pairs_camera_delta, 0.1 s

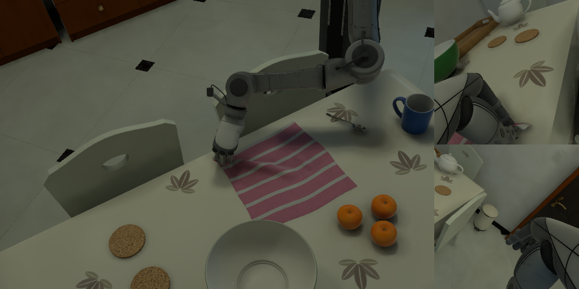R -75 -490 1310, 14 65 75, -88 42 -20, 104, tips 9 -10 133, 25 112 135, 7 113 135, -11 113 131. L 12 43 1348, -4 62 79, 28 -75 60, 0, tips 17 -40 134, 18 -55 136, 7 -47 72, -11 -44 64. Camera 1057, -13 -65 -75

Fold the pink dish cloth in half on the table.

R: position x=+0 y=+0 z=+0 rotation rx=-0.1 ry=+0.0 rz=+0.0 | L: position x=+2 y=-1 z=+0 rotation rx=+0.1 ry=+0.4 rz=+0.3 thumb thumb_x=+1 thumb_y=-13 thumb_z=-4 index index_x=+2 index_y=+12 index_z=-5 middle middle_x=+0 middle_y=-1 middle_z=-3 ring ring_x=+0 ring_y=-1 ring_z=-2
